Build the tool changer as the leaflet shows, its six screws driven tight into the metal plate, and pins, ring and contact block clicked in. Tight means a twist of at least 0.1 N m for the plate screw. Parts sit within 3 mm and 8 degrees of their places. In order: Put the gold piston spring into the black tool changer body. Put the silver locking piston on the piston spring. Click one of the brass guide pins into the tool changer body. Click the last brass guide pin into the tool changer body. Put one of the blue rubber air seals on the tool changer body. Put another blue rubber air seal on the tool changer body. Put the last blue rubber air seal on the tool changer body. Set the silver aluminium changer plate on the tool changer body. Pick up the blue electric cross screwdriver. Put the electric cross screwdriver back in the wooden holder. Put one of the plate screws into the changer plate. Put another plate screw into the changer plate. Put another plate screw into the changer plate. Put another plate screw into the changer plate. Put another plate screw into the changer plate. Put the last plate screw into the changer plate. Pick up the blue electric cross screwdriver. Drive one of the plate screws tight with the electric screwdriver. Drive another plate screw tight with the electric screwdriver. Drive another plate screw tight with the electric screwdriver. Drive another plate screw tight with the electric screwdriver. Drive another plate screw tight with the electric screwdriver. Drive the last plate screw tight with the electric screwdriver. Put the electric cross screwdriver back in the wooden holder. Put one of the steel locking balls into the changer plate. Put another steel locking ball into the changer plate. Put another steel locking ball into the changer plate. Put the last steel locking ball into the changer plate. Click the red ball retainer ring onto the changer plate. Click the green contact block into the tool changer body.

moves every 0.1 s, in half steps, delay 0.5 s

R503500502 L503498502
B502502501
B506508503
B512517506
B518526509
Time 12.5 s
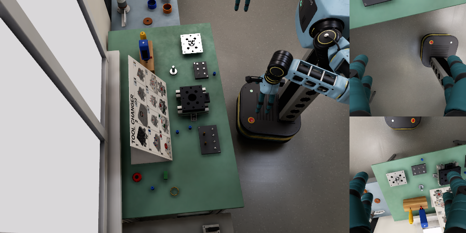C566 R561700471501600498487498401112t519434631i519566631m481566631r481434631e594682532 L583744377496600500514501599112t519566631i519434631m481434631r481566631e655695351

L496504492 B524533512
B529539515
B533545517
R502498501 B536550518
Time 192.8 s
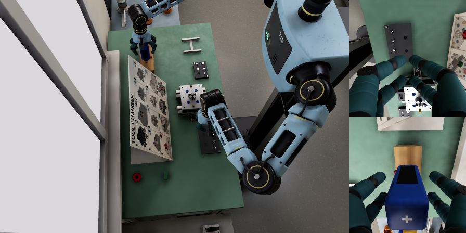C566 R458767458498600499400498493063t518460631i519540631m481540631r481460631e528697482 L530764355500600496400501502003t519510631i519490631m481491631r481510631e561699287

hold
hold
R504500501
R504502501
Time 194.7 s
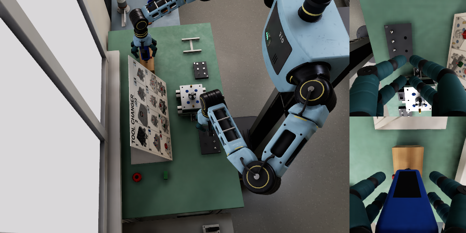C566 R458772458497600499400497493063t518460631i519540631m481540631r481460631e528699479 L530764355500600496400501502003t519510631i519490631m481491631r481510631e561699287

R503498500r500499500
Rm500501500
hold
Ri500501499
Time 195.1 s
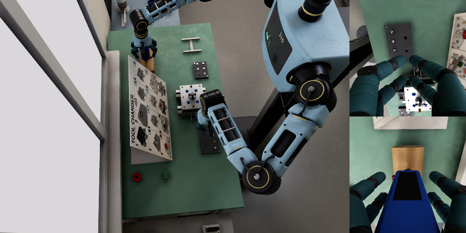C566 R458773458497600499400497493063t518460631i519540631m481540631r481460631e528699479 L530764355500600496400500502003t519510631i519490631m481491631r481510631e561699287

R504498501
hold
hold
Rt501500499
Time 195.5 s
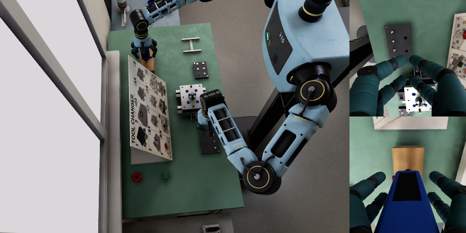C566 R458773458497600499400497493063t518460631i519540631m481540631r481460631e528699479 L530764355501600496400501502003t519510631i519490631m481491631r481510631e561700287

Rm500500499
hold
R504498501
Rt499500501i500500501
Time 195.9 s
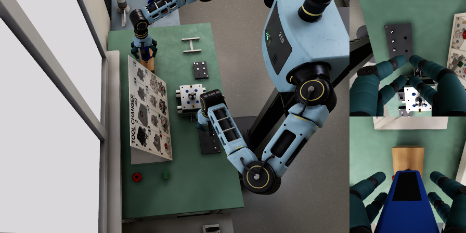C566 R458773458497600499400497493064t518460631i519540631m481540631r481460631e528699479 L530764355500600496400501502003t519510631i519490631m481491631r481510631e561699287

R503500502
hold
Rm500500501
hold
Ri500499500
hold
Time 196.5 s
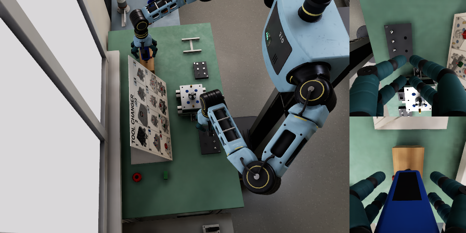C566 R458773458497600499400497493064t519460631i519541631m481540630r481460631e528699480 L530764355500600496400501502003t519510631i519490631m481491631r481510631e561699287

Rt501500499
Rt501503499i500497499
Rt500505500i500495500
Rt500505500
Rt500505500i500495500
Rt500502500m500496500r500504500
Rt500505499i500492499m500490499r500511499
Rt500505500i500492499m500488499r500512499
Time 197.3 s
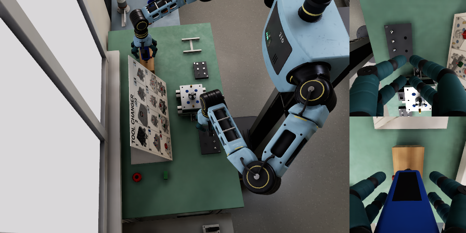C566 R458773458497600499400497493060t519462631i519538631m481540631r481460631e528699479 L530764355500600496400501502003t519510631i519490631m481491631r481510631e561699287

Rt500506499i500492499
Rt500507499i500492499m500493499r500506499
Rm500497500r500503500
Ri500494499m500497500r500503500
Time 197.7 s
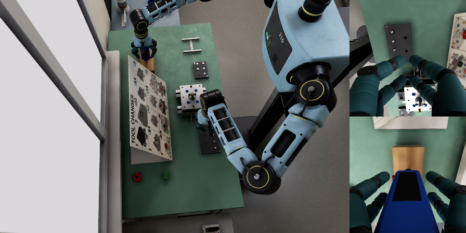C566 R458773458497600499400497493050t519467631i519533631m481537631r481463631e528699479 L530764355500600496400501502003t519510631i519490631m481491631r481510631e561699287

Rt500505500i500492499m500496500r500504500
Rt500506499i500491498m500494499r500505499
Ri500490498m500493499r500506499
Rt500507498i500488497m500492498r500507498
Rt500508499i500487497m500491498r500508499
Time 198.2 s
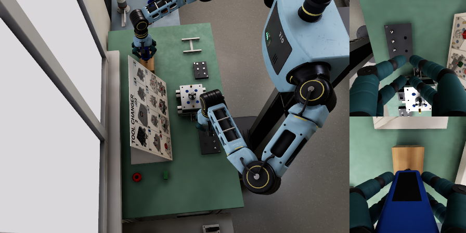C566 R458773458497600499400497493037t519474630i519526630m481528630r481473630e528699480 L530764355500600496400501502003t519510631i519490631m481491631r481510631e561699287

Rt500509498i500486496m500490497r500509498
Ri500484496m500488497r500510498
Rt500510497i500483495m500487497r500511497
Rt500511497i500482495m500486497r500513497
Rt499512497i500481494m500485496r500514496
Ri500479494m500483496r500515496
R503492502t499513496i500478493m500482495r500516495
R503482502t500514496i500477492m500481494r500518495
R503462502t500515495i500476491m500480493r500519494
R506442502t500516495i500475491m500478493r500520494
R506422502t500517495i500474490m500477493r500521493
R506408502t500517494i500472489m500476492r500523492
R507404500t499518494i500471488m500475491r500524492
R508404499i500470487m500474490r500525491
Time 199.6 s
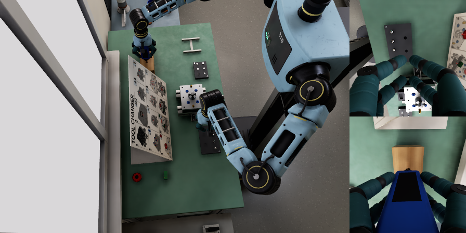C566 R458771459497600499400497493035t519474630i519526630m481527630r481474630e529698481 L530764355501600496400501502003t519510631i519490631m481491631r481510631e561699287

R521418496501488498500t499519493i500469486m500472489r500526490
R536436492501474498500t500520493i500468486m500471489r500527490
R552460491501462498500t500521492i500467485m500470488r500528488e518484539
R562478491500458500500i500466484m500469487r500530488
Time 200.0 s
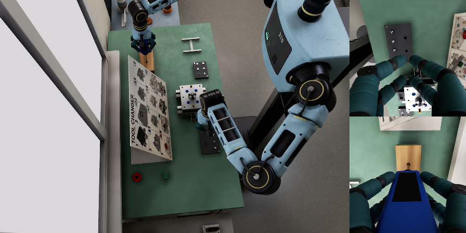C566 R459757459497600499400497493034t519475630i519525630m481527630r481474630e529694487 L530764355501600496400501502003t519510631i519490631m481491631r481510631e561699287

R566492492498456499500t499522492m500468487r500531487
R569502492500456497500t499523491i500464482m500467485r500532486
R569504492500456497500
R569504492500456497500t499524491i500462481m500465484r500534485
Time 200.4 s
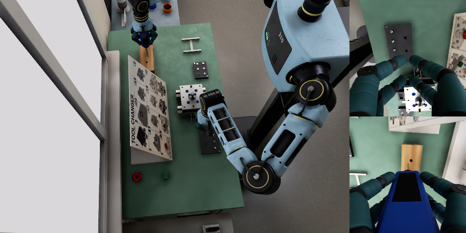C566 R463746458497600499402497481034t519475630i519525630m481526630r481474630e532690492 L530764355501600496400501502003t519510631i519490631m481491631r481510631e561700287

R568504489498456499500t499525490i500462480m500464483r500535484
R568504486498456499500i500461478m500463482r500536482
R569506484500456500500
R571506486501456498500
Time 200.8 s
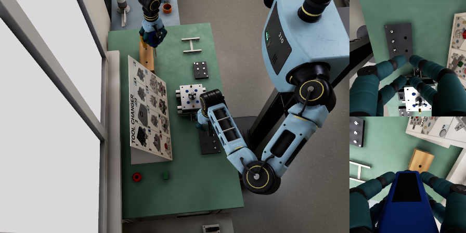C566 R474746457497600499410497456033t519475630i519525630m481526630r481475630e537689500 L530764355501600496400501502003t519510631i519490631m481491631r481510631e561700287

R571506486501456498500
R571508488500456497500e523492520
R571512488500456497500
R570514487498456499500
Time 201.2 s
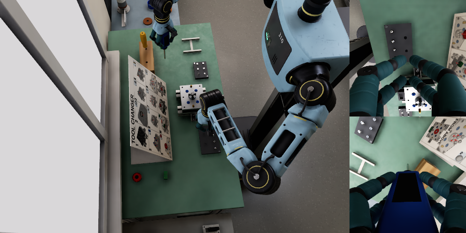C566 R485747454498600498425497434033t519476630i519524630m481526630r481475630e542689505 L530764355501600496400501502003t519510631i519490631m481491631r481510631e561700287

R570514487500456500500
R568512489500456500500
R567510490501456498500
R566512489500458497500
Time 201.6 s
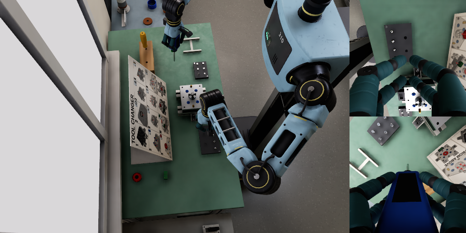C566 R496749452499600498445498417032t519476630i519524630m481526630r481475630e547688509 L530764355501600496400501502003t519510631i519490631m481491631r481510631e561699287

R564514491500458497500
R564514491500458500500
R560518493500458500500
R553524492500460500500
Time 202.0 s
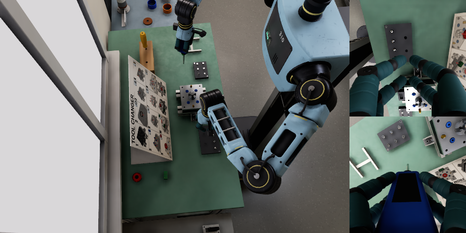C566 R508752450499600498469497405032t519476629i519524630m481526630r481475630e551688512 L530764355501600496400501502003t519510631i519490631m481491631r481510631e561699287

R539530494501472498500
R524534495501484498500
R511530496
R507524498
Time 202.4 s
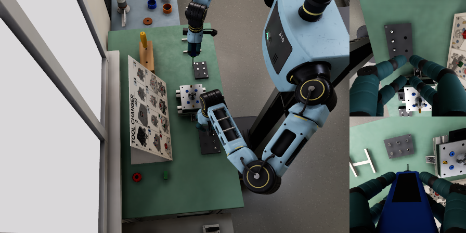C566 R518755448500600498494498400032t519476629i519524630m481526630r481475630e554689514 L530764355501600496400501502003t519510631i519490631m481491631r481510631e561699287

R504514498
hold
hold
hold
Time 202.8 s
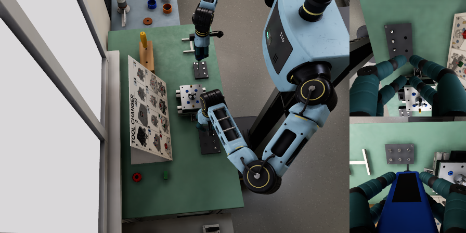C566 R523761447501600498507498400032t519476629i519524630m481526630r481475630e555691514 L530764355500600496400501502003t519510631i519490631m481491631r481510631e561699288

R504502498
R507508498
R508514496499498502500
R508516496
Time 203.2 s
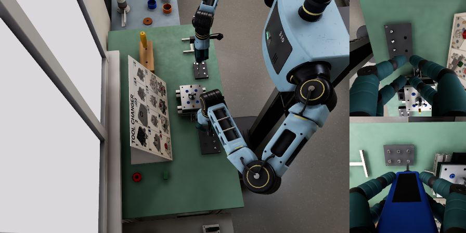C566 R523763447501600498507498400032t519476629i519524630m481526630r481475630e555691514 L530764355500600496400501502003t519510631i519490631m481491631r481510631e561699287

R505516496
R504512498
hold
hold
hold
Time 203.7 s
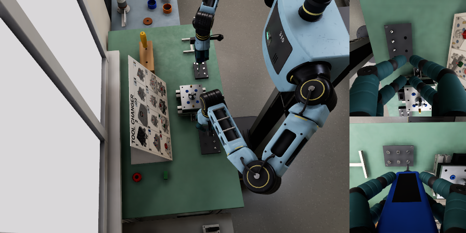C566 R524765446501600498508498400032t519476629i519524630m481526630r481475630e555692513 L530764355500600496400501502003t519510631i519490631m481491631r481510631e561699287

hold
hold
hold
hold
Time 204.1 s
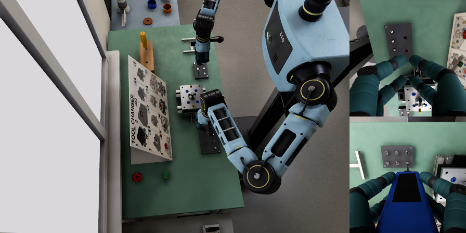C566 R524767446501600498508497400032t519476629i519524630m481526630r481475630e555693513 L530764355500600496400501502003t519510631i519490631m481491631r481510631e561699288

hold
hold
hold
hold
hold
hold
R502496501
hold
R502494501
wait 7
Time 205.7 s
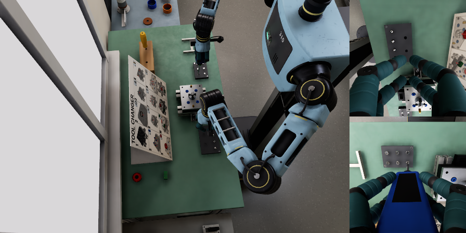C566 R524767446501600498508497400032t519476629i519524630m481526630r481475630e555693513 L530764355500600496400501502003t519510631i519490631m481491631r481510631e561699288

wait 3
Rt500525489i500461479m500462481r500537481
R503498500
R503500500
hold
R503500500
R503500500
R501502498
hold
R501500498
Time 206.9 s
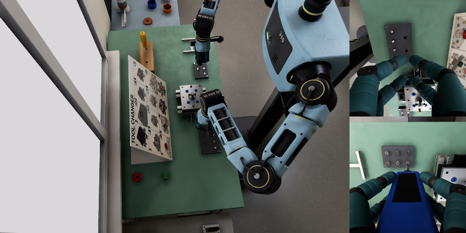C566 R524767446501600498508497400031t520477629i519524630m481526630r481475630e555693513 L530764355500600496400501502003t519510631i519490631m481491631r481510631e561699288

R503500500
hold
R503500500
R503500500
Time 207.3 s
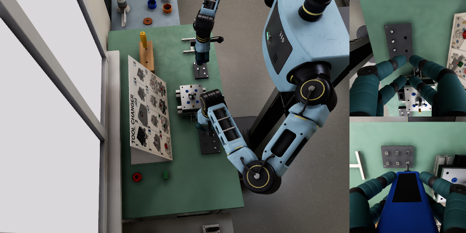C566 R524768446501600498508497400031t520477629i519524630m481526630r481475630e555693513 L530764355500600496400501502003t519510631i519490631m481491631r481510631e561699288

R503502500
hold
R503500500
R503500500
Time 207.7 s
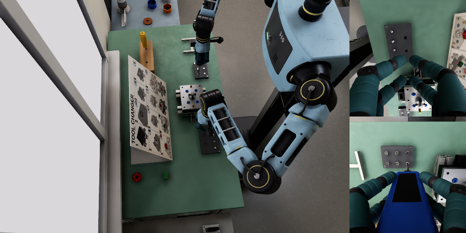C566 R524769446501600498508497400031t520477629i519524630m481526630r481475630e555694513 L530764355500600496400501502003t519510631i519490631m481491631r481510631e561699288

hold
hold
R501500498
R503498500
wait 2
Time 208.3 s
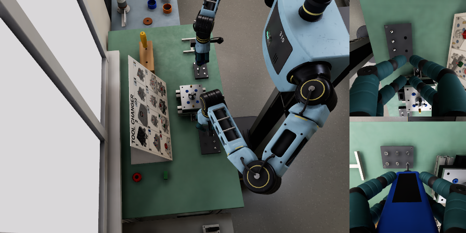C566 R524769446501600498508498400031t520477629i519524630m481526630r481475630e555694513 L530764355500600496400501502003t519510631i519490631m481491631r481510631e561699288

hold
hold
hold
hold
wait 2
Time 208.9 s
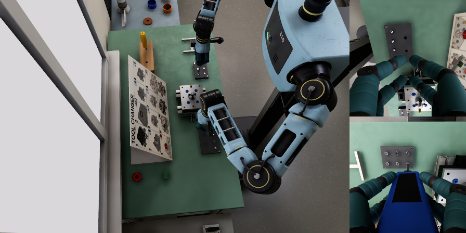C566 R524769446501600498508498400031t520477629i519524630m481526630r481475630e555694513 L530764355500600496400501502003t519510631i519490631m481491631r481510631e561699288

hold
R501500498
hold
hold
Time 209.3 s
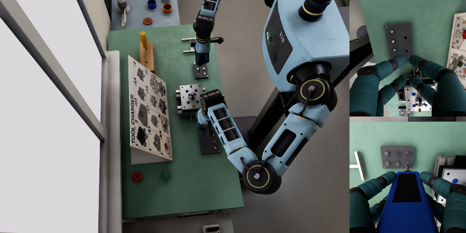C566 R524769446501600498508498400031t520477629i519524630m481526630r481475630e555694513 L530764355500600496400501502003t519510631i519490631m481491631r481510631e561699288

hold
hold
hold
hold
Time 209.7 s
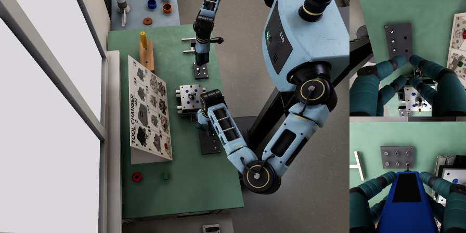C566 R524769446501600498508498400031t520477629i519524630m481526630r481475630e555694513 L530764355500600496400501502003t519510631i519490631m481491631r481510631e561699288

hold
hold
R502500501
hold
hold
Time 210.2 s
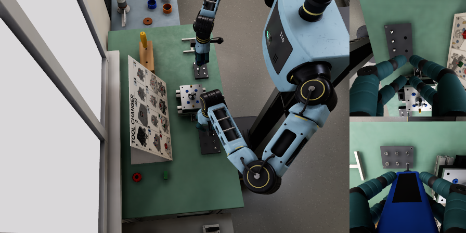C566 R524769446501600498508498400031t520477629i519524630m481526630r481475630e555694513 L530764355500600496400501502003t519510631i519490631m481491631r481510631e561699288

R503500500
hold
hold
R502496501
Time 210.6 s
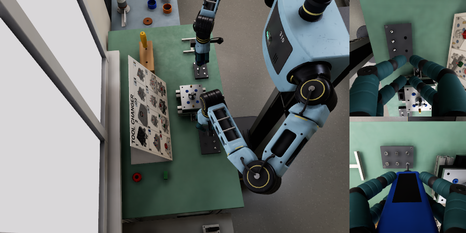C566 R524769446501600498508498400031t520477629i519524630m481526630r481475630e555694513 L530764355500600496400501502003t519510631i519490631m481491631r481510631e561699288

R502494501
hold
R501492498
hold
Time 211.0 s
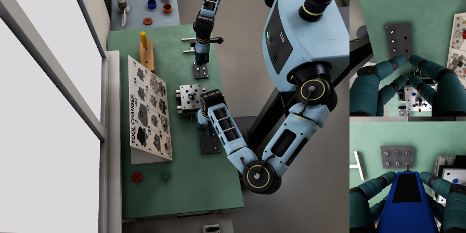C566 R524769446501600498508498400031t520477629i519524630m481526630r481475630e555694513 L530764355500600496400501502003t519510631i519490631m481491631r481510631e561699288

hold
R503496500
hold
hold
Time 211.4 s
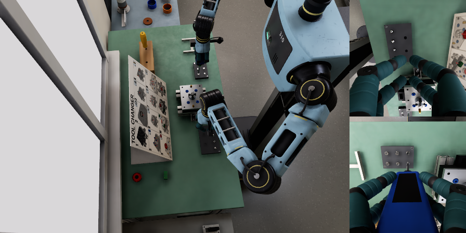C566 R524769446501600498508497400031t520477629i519524630m481526630r481475630e555694513 L530764355501600496400501502003t519510631i519490631m481491631r481510631e561699288

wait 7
R504496498
hold
hold
R502496497
hold
hold
R503498500
hold
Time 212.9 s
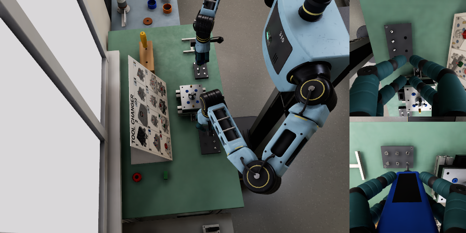C566 R524768446501600498508497400031t520477629i519524630m481526630r481475630e555693513 L530764355500600496400501502003t519510631i519490631m481491631r481510631e561699288

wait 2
R500498497501500498500
hold
R498498496501500498500
R498496496501500498500
hold
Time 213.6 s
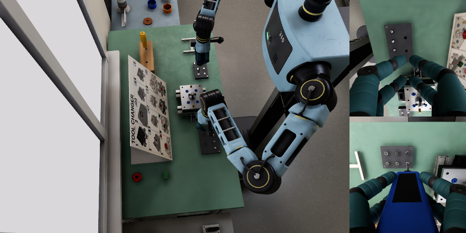C566 R524768446501600498508497400031t520477629i519524630m481526630r481475630e555694513 L530764355500600496400501502003t519510631i519490631m481491631r481510631e561699288

hold
hold
hold
hold
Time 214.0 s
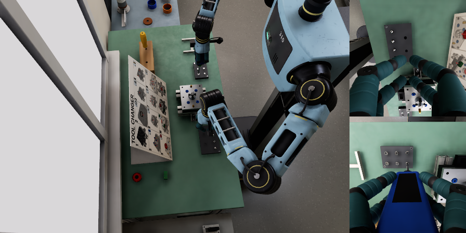C566 R523768445502600498508498400031t520477629i519524630m481526630r481475630e554694512 L530764355500600496400501502003t519510631i519490631m481491631r481510631e561699288

hold
hold
R503498500
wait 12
R503498500
R503500500
hold
R503502500
hold
hold
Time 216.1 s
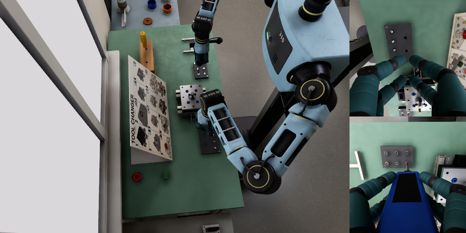C566 R523768445502600498508498400031t520477629i519524630m481526630r481475630e554694512 L530764355500600496400501502003t519510631i519490631m481491631r481510631e561699287

R502500501
R500498500
hold
hold
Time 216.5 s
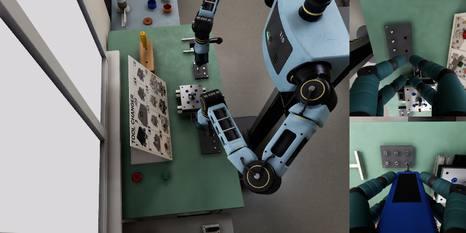C566 R523769445502600498508498400031t520477629i519524630m481526630r481475630e554694512 L530764355500600496400501502003t519510631i519490631m481491631r481510631e561699288

R503498500
hold
hold
hold
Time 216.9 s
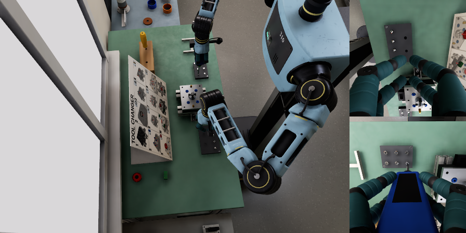C566 R523769445502600498508498400031t520477629i519524630m481526630r481475630e553694512 L530764355500600496400501502003t519510631i519490631m481491631r481510631e561699288

R503500500
hold
hold
hold
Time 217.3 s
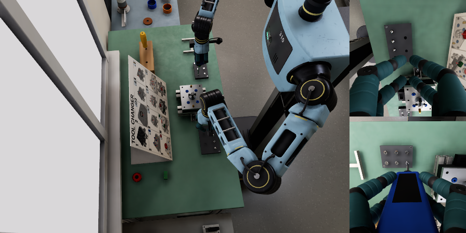C566 R523769445502600498508498400031t520477629i519524630m481526630r481475630e553694512 L530764355500600496400501502003t519510631i519490631m481491631r481510631e561699288

hold
hold
hold
R503502500
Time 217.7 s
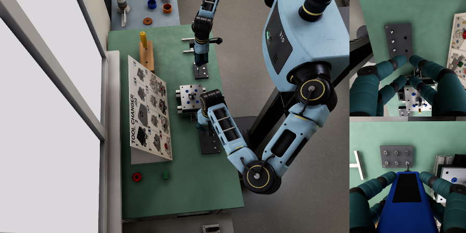C566 R523769445502600498508498400031t520477629i519524630m481526630r481475630e553694512 L530764355500600496400501502003t519510631i519490631m481491631r481510631e561699288

hold
R503500500
hold
R502500501
hold
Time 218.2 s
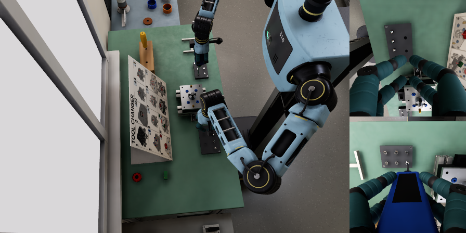C566 R523769445502600498508498400031t520477629i519524630m481526630r481475630e553694512 L530764355500600496400501502003t519510631i519490631m481491631r481510631e561699288

hold
hold
hold
hold
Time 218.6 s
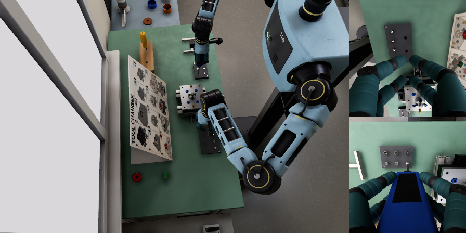C566 R523769445502600498508498400031t520477629i519524630m481526630r481475630e553695512 L530764355500600496400501502003t519510631i519490631m481491631r481510631e561699288

hold
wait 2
R503500500
R503502500
hold
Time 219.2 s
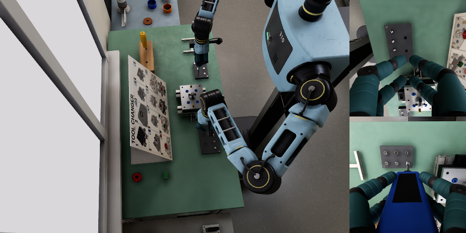C566 R523769445502600498508498400031t520477629i519524630m481526630r481475630e553695512 L530764355500600496400501502003t519510631i519490631m481491631r481510631e561699287

R503502500
hold
R503504500
R503502500
hold
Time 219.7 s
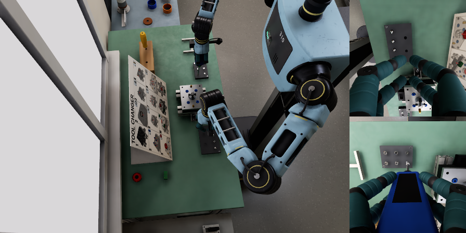C566 R523769445502600498508498400031t520477629i519524630m481526630r481475630e553695512 L530764355500600496400501502003t519510631i519490631m481491631r481510631e561699288

hold
hold
hold
hold
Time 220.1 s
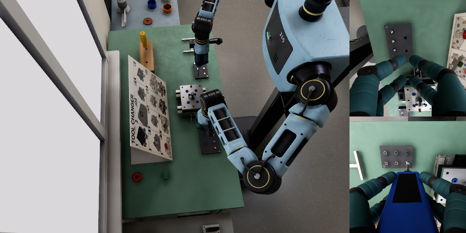C566 R523769445502600498508498400031t520477629i519524630m481526630r481475630e553695512 L530764355500600496400501502003t519510631i519490631m481491631r481510631e561699288

hold
hold
hold
hold
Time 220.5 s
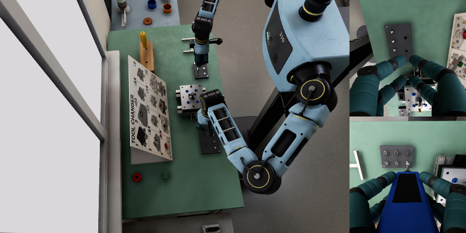C566 R523769445502600499508498400031t520477629i519524630m481526630r481475630e553695512 L530764355500600496400501502003t519510631i519490631m481491631r481510631e561699288

hold
hold
hold
R502498501
